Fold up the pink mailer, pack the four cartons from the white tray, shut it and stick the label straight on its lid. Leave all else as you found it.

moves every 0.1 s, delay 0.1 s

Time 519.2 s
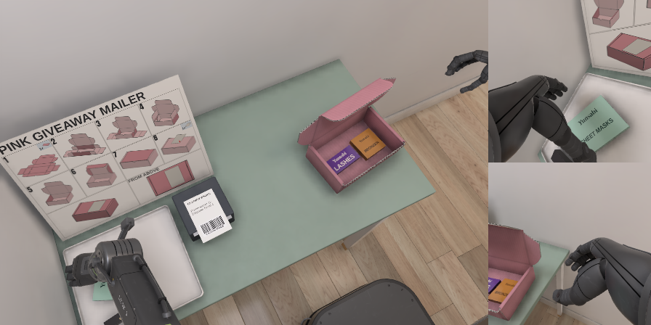C566 R632690393443578476452491587042t513512605i518567605m503567605r490567602l477569592e717647327 L421716284501600500600499502081t513516601i518405601m503405603r490405599l476407582e492640234

hold
hold
hold
hold
hold
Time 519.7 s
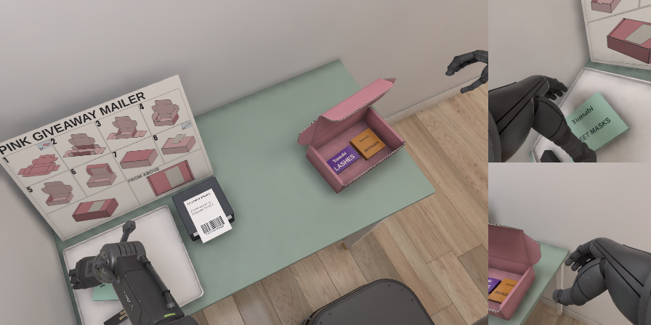C566 R632690393443578476452491587042t513512605i518567605m503567605r490567602l477569592e717647327 L421721284500600500600500504081t513516601i518405601m503405603r490405599l476407582e493643237

L501499501
L502499501
hold
hold
hold
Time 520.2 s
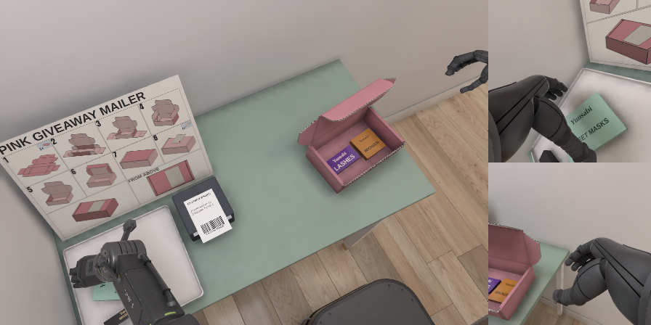C566 R632690393443578476452491587042t513512605i518567605m503567605r490567602l477569592e717647327 L421722285500600500600500504081t513516601i518405601m503405603r490405599l476407582e493643238

L501512499
L501524499
L502528499
L502523500
L502518500
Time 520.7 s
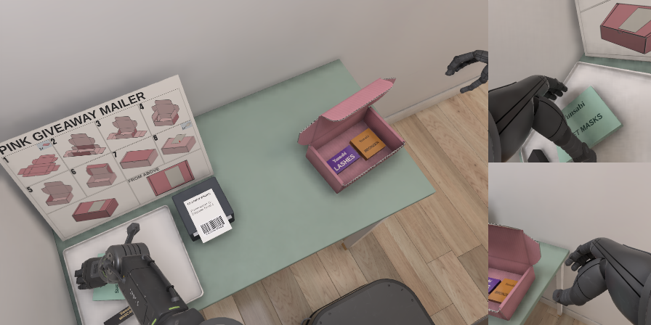C566 R632690394443578476452492587042t513512605i518567605m503567605r490567602l477569592e717647327 L421729285500600500600500504081t513516601i518405601m503405603r490405599l476407582e494648241

L502515499
L501510499
L501504499
hold
hold
